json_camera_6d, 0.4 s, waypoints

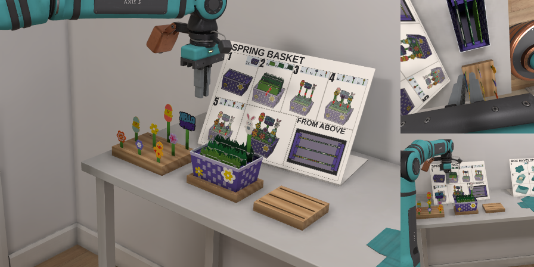R 4 -102 1632, -2 93 38, -64 27 -72, 10. Camera 735, 3 -92 -38
{"arm": {"position": [0.004, -0.102, 1.632], "rotation": [0.766, 0.260, -0.588, -0.642, 0.275, -0.716], "gripper": 0.010}}

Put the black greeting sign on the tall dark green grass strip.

{"arm": {"position": [-0.030, -0.062, 1.706], "rotation": [0.767, 0.268, -0.583, -0.641, 0.278, -0.715], "gripper": 0.020}}
